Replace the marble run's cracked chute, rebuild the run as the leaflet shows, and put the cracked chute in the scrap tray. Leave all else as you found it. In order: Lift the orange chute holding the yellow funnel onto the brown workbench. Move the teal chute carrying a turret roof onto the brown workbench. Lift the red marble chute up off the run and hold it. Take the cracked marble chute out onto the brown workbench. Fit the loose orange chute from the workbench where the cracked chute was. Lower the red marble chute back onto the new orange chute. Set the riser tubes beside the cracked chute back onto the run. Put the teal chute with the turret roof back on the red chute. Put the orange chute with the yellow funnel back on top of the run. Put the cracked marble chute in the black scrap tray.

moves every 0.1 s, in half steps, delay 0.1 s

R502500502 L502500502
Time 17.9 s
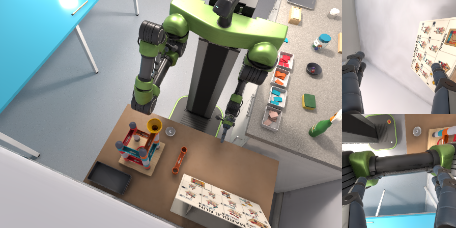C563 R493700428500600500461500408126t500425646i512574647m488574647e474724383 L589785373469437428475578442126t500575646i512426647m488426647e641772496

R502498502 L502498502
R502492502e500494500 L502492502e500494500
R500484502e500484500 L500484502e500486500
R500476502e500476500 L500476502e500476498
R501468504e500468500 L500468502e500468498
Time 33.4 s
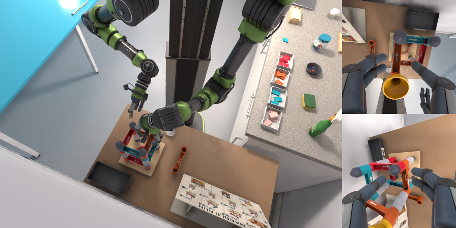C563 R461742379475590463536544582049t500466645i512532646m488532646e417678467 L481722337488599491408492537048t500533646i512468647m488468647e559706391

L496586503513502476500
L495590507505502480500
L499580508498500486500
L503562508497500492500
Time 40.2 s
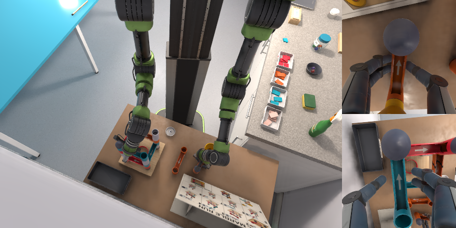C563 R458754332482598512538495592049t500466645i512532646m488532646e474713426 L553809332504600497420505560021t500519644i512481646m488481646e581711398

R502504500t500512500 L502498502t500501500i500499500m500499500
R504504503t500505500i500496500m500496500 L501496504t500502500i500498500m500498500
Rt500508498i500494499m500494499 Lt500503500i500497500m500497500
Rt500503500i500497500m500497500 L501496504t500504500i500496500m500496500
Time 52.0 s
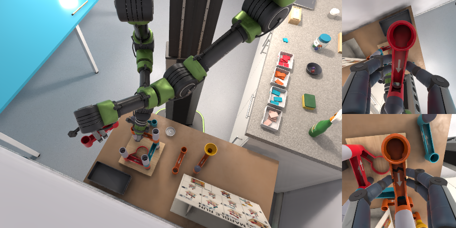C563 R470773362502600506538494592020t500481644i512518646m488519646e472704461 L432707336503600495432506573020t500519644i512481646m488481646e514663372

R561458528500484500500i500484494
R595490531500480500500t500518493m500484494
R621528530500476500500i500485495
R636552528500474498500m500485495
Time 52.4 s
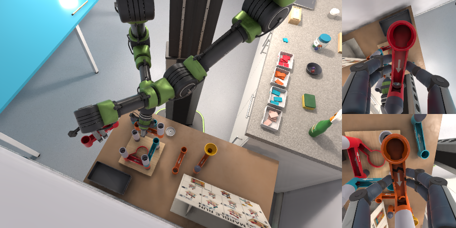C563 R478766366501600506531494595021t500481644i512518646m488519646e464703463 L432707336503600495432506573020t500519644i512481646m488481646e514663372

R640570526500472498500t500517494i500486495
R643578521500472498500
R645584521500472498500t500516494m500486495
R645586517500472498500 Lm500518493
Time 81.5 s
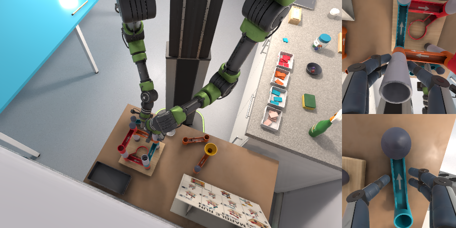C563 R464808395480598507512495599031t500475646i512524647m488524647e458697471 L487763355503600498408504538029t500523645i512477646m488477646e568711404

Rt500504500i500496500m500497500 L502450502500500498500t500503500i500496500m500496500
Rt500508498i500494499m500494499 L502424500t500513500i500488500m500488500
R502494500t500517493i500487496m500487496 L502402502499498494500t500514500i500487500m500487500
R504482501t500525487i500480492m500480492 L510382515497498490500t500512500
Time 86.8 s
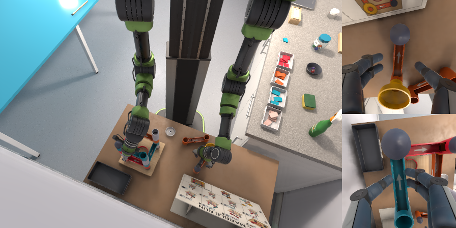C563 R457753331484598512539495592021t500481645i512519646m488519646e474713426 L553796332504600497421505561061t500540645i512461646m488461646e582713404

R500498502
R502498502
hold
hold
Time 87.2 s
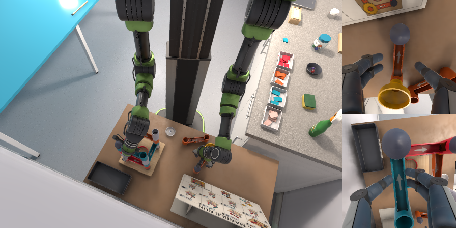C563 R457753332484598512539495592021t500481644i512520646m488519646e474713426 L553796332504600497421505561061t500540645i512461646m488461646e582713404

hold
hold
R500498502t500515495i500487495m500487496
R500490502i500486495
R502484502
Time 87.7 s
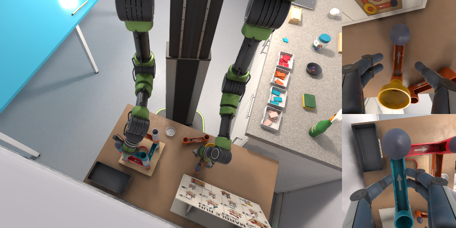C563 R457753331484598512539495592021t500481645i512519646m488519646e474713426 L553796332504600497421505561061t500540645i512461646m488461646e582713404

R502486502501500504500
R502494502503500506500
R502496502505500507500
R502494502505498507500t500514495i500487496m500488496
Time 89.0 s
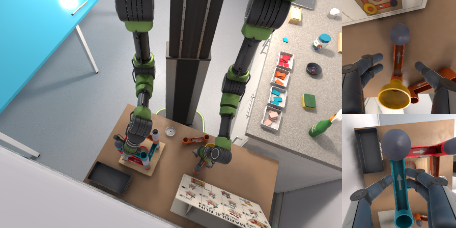C563 R457751332479597515539494592021t500481645i512519646m488519646e474713424 L553796332504600497421505561061t500540645i512461646m488461646e582713404

R497504504497502496500
R500504502
R500506502
R502506502
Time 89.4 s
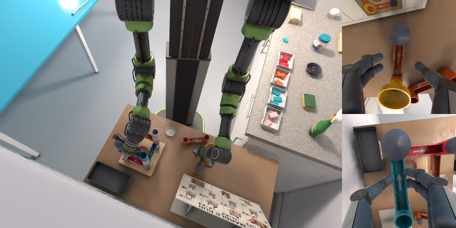C563 R457751332482597514540494592021t500481645i512519646m488519646e474713425 L553796332504600497421505561061t500540645i512461646m488461646e582713404

R502508502
R501508504
R501508504
R499508504
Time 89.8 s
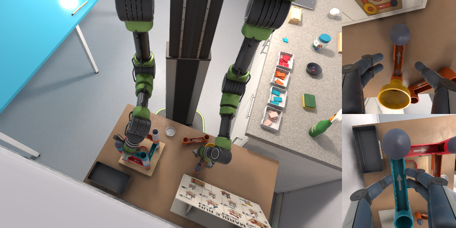C563 R457753332482597514540495592021t500481645i512519646m488519646e474713425 L553796332504600497421505561061t500540645i512461646m488461646e582713404

R500506502
R500504502
hold
hold
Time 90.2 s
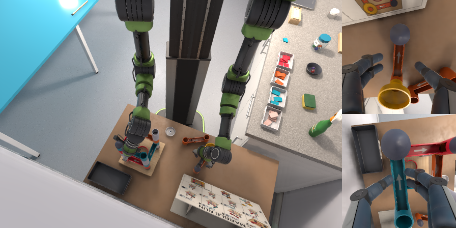C563 R457754332482597514540495592021t500481644i512519646m488519646e474713426 L553796332504600497421505561061t500540645i512461646m488461646e582713404

Rt500514495i500487495m500488496 L504516501t500495500i500505500m500505500
Rt500515495i500486495m500487496 L506532501500498500500
Rt500516494i500485495 L506546501t500495500i500505500
L504550501t500497500
L502546502t500489498i500508499m500508499
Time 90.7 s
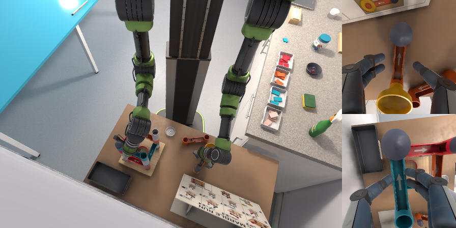C563 R457754332482597514540495592021t500481644i512519646m488519646e474713426 L554800332505600497420505560053t500535645i512466646m488465646e581712402

L502536502t500496500i500503500m500503500
L500522502t500501501i500500501m500500501
L500510502t500505501i500497501
hold
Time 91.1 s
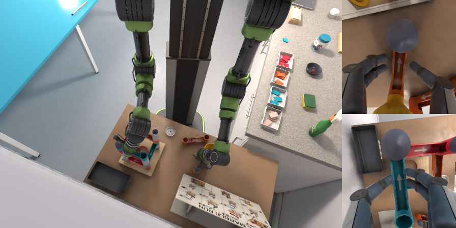C563 R457754332482597514540495592021t500481644i512519646m488519646e474713426 L554807332505600497420505560044t500530645i512470646m488469646e581712399

hold
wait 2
Rt500508498i500493498m500494499 L502500502t500492500i500509500m500509500
R500498502t500499500i500499500m500499500 L502502502498498502500t500488500i500512500m500513500
R500494502t500498500i500501500m500501500 L502504502t500488500i500513500m500513500
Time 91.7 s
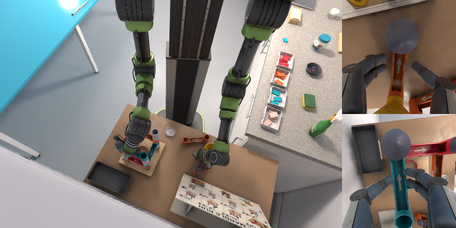C563 R457754332482597514540495592021t500481644i512519646m488520646e474713426 L554808332504600497420505560046t500532645i512469647m488469647e581712399

R500488502t500497500i500503500m500503500 L500504502t500496499i500504499m500504499
R500472502t500497500i500504500m500504500 Lt500487496i500511497m500511497
R500452502498502498500t500492500i500508500m500508500 Lt500497499i500503499m500503499
R497428504499518490500t500490500i500510500m500509500 Lt500490497i500509498m500509498
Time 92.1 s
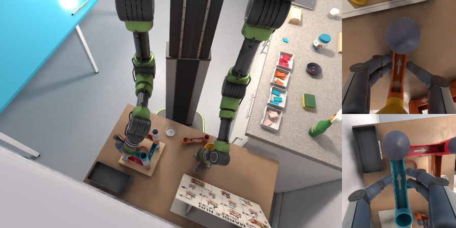C563 R457752332482597514540495592028t500478645i512522647m488522646e474713425 L554809332504600496420505559024t500521645i512480646m488480646e581712399

R497414510498538482500m500508500 L500498502t500483493i500514495m500515495
R514418530498552471500t500495500 L500498502t500479492i500517494m500518494
R533434553496560465500 Lt500481492i500515494m500516494
R553456569495560459500i500501500 Lt500482493i500515495
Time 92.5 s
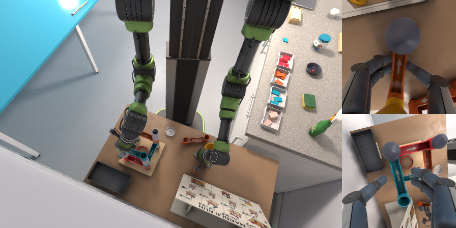C563 R457740333493599515554491584046t500468645i512531647m488531646e474714421 L554809332504600496420505559021t500520644i512482646m488482646e581712399

R564472579498560455500t500499501 L501494504t500483494i500514495m500515495
R570484582500560454500 L501484504t500484494m500514495
R574492582502558454500 L502470502i500513495
R572502580504558454500 L494452501t500485494
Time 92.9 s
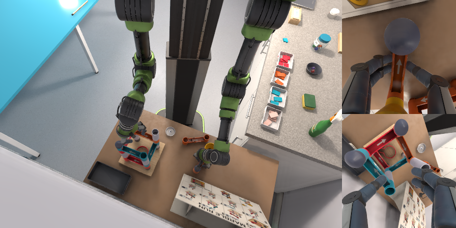C563 R468734345522597510576477561049t500466646i512532647m488532646e475713428 L554808332504600496419505559021t500520644i512481646m488481646e581712400

R571510578508558455500 L482438502500498500500i500513496
R567520575514560455500 L459424507500496500500i500512496m500513495
R563530573518560458500 L438414508500494500500
R558542568521562462500 L418404508500492500500
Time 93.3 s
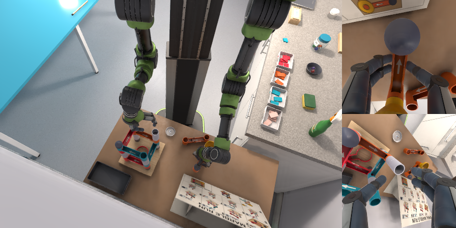C563 R480735358548588501583454532049t500466646i512532647m488532646e477711442 L551799333504600496419505558021t500520644i512481646m488481646e581713404

R554552562523562467500 L406400510500490500500
R549562557524564471500 L398394511500490500500
R544568550525564475500 L394390512502490500500
R536572545527566477500 L392388512502490500500
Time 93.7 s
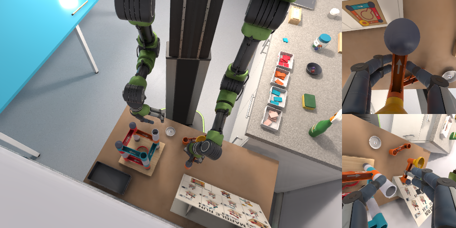C563 R490743368564577491577436496049t500466646i512532647m488532646e479706456 L536782334505600496416506554021t500520644i512481646m488481646e580713406

R531574540529566482500 L392390510502488500500
R528576536528568484500 L392392506500488502500
R524578531528568486500 L392394506500490502500
R522578529526568487500 L392396508500490502500
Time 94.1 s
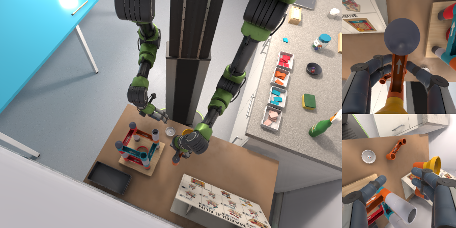C563 R496755375566571477559432458049t500466646i512532647m488532646e479702466 L518764335505600497413506548021t500520644i512481646m488481646e575712402

R521578527524570487500 L392396510500490500500
R517580524522570487500 L392398510502488500500
R513582524522570487500 L392400510502490500500
R511586524518570486500 L398410511500490502500
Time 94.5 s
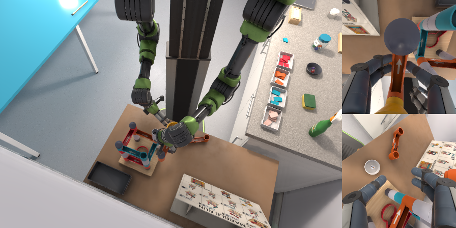C563 R499769379559571462531436429049t500466646i512532647m488532646e478698471 L500746336505600497410506543021t500520644i512481646m488481646e566709395

R513586524516568488500 L408426512500492502500
R513582524511552491500 L430468511
R511570522507532495500 L452508510
R508546515502516498500 L475534505
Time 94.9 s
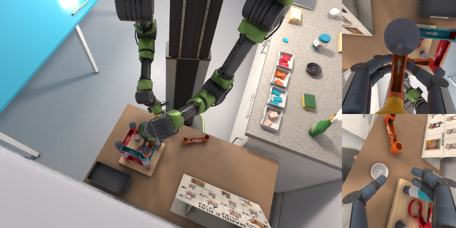C563 R501783382547572448497443418049t500466646i512532647m488532646e474696474 L483734337505600497408506539021t500520644i512481646m488481646e556704389

L490538503
R504506503500502500500 L498526502
hold
hold
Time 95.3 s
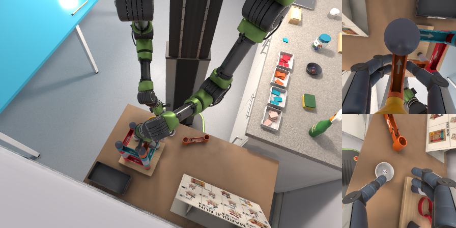C563 R502789384544572446490444418049t500466646i512532647m488532646e471697474 L480740337505600498408506538021t500520644i512481646m488481646e554704389

L504500503
hold
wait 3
L504496503
hold
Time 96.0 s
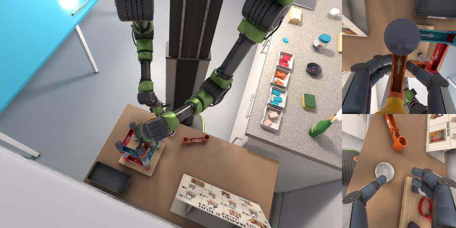C563 R502789384544572446490444418049t500466646i512532647m488532646e471697474 L480740337505600497408505538021t500520644i512481646m488481646e555704389

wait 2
L502500500
L502502500500500498500t500486495i500513496m500514495
L502506500
L500506500
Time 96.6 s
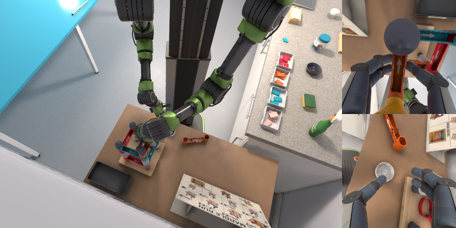C563 R502789384544572446490444418049t500466646i512532647m488532646e471697474 L480740337505600497408505538021t500520644i512481646m488481646e555704389

L500506502
L502506502
L502506502
L502508502
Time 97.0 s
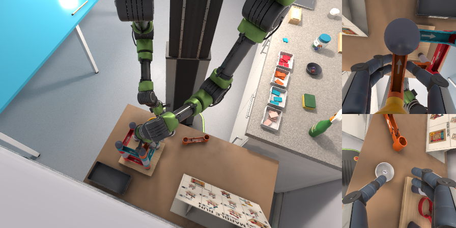C563 R502789383544572446490444418049t500466646i512532647m488532646e471697474 L480742337506600498408506538021t500520644i512482646m488481646e555704389

L502508502
L502508502t500487495i500512495m500513495
L502508502t500487496i500512496
L501508504
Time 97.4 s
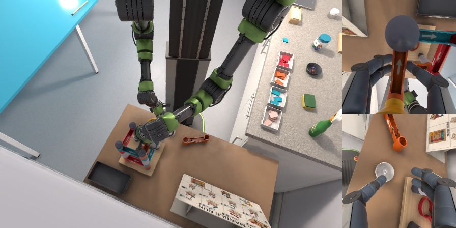C563 R502789384544572446490444418049t500466646i512532647m488532646e471697474 L480743337506600498408506538021t500520644i512481646m488482646e555704389

L502498502t500486495i500513495
hold
hold
hold
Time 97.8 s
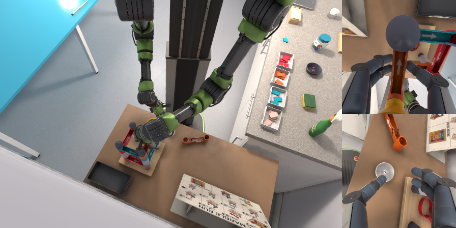C563 R502789384544572446490444418049t500466646i512532647m488532646e471697474 L480743337506600498408506538021t500520644i512482646m488482646e555704389

hold
hold
L503490504500500500500t500485494m500514495
L503484504
L504486503498500502500
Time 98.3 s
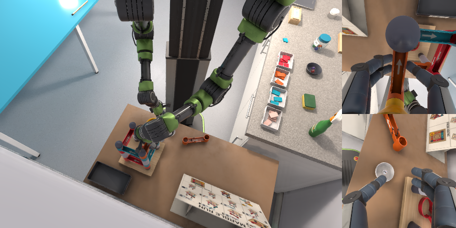C563 R502789384544572446490444418049t500466646i512532647m488532646e471697474 L480742338506600498408506538021t500520644i512482646m488482646e555704389

L504496503494500503500i500513495
L506496503491500505500
L505492505491502507500
hold
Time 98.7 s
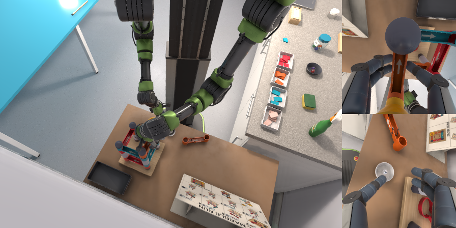C563 R502789383544572446490444418049t500466646i512532647m488532646e471697474 L480741338504600495408506538021t500520644i512482646m488482646e556705390

L504494503t500484494i500514495
hold
hold
hold
L500502500504498499500
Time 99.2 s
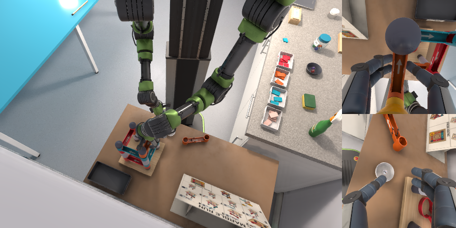C563 R502789384544572446490444418049t500466646i512532647m488532646e471697474 L480741338502600493408505539021t500520644i512482646m488482646e557706392

L500504498508498497500
L500506498
L500504498
L502506500
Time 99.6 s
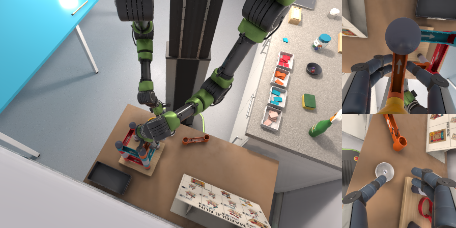C563 R502789384544572446490444418049t500466646i512532647m488532646e471697474 L480742337504600496408505538021t500520644i512482646m488482646e556705390

L502504500
L502506502
L502506502
L502508502
